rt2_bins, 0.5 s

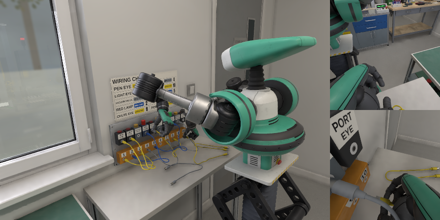R 549 -130 92, 46 23 -85, -2 -96 -27, 2, tips 17 34 106, 19 58 108, 7 44 64, -11 42 57, -22 42 52. L 373 251 279, 7 53 -84, 100 1 9, 13, tips 18 -27 106, 17 -67 107, 7 -43 74, -10 -40 66, -21 -39 59. Base. Camera -371 810 666, 74 -61 -27, -65 -76 -5

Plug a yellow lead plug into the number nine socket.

0 139 138 122 129 133 128 255 128 128 128 128 128 128 128 128 128 128 128 128 128 128 128 128 128 128 128 128 128 221 128 128 128 128 128 128 128 128 128 128 128 128 128 128 128 128 128 128
